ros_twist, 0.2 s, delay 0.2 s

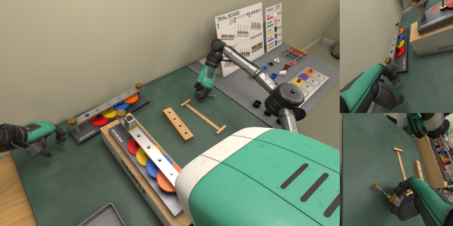R 597 -377 21, 28 6 -96, -68 72 -16, 20, tips 15 30 124, 23 65 125, 6 64 125, -10 42 56, -22 42 51. L 657 246 58, 0 0 -100, -59 81 0, 32, tips 15 -23 124, 23 -70 125, 6 -70 126, -10 -41 66, -22 -40 59. Base. Camera 201 189 621, 48 -46 -75, -62 -78 8

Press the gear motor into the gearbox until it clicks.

right_twist: {linear: {x: 0.003, y: 0.000, z: -0.004}, angular: {x: 0.00, y: 0.00, z: 0.00}}
right_gripper: {position: 0.005}
right_thumb: {thumb_x: -0.006, thumb_y: -0.057, thumb_z: 0.028}
right_index: {index_x: 0.006, index_y: 0.029, index_z: 0.008}
right_middle: {middle_x: 0.003, middle_y: 0.030, middle_z: 0.015}
right_ring: {ring_x: 0.000, ring_y: 0.000, ring_z: 0.000}
right_little: {little_x: 0.000, little_y: 0.000, little_z: 0.000}
left_twist: {linear: {x: 0.000, y: 0.000, z: 0.000}, angular: {x: 0.00, y: 0.00, z: 0.00}}
left_gripper: {position: 0.032}
left_thumb: {thumb_x: 0.000, thumb_y: 0.000, thumb_z: 0.000}
left_index: {index_x: 0.000, index_y: 0.000, index_z: 0.000}
left_middle: {middle_x: 0.000, middle_y: 0.000, middle_z: 0.000}
left_ring: {ring_x: 0.000, ring_y: 0.000, ring_z: 0.000}
left_little: {little_x: 0.000, little_y: 0.000, little_z: 0.000}
cmd_vel: {linear: {x: 0.000, y: 0.000}, angular: {z: 0.00}}
